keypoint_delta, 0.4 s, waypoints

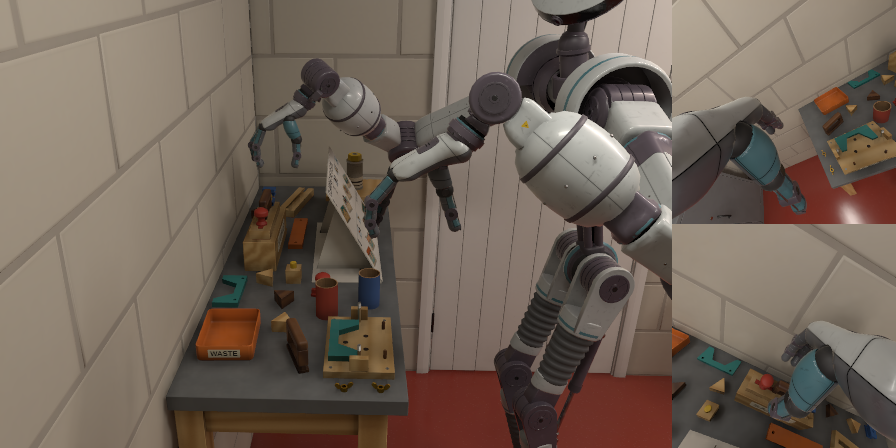R -162 513 1662, -1 99 -12, -100 -1 4, 75, tips 22 11 154, 30 106 155, 6 107 154. L 135 429 1020, 0 100 0, 100 0 5, 119, tips 21 14 152, 30 -130 154, 6 -130 154. Base. Camera 815, 0 39 92, 100 0 0

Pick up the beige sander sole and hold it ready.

R505534620473498484528499488t501520498i500485499m500491499 L499501500502499500502500500 B500500500
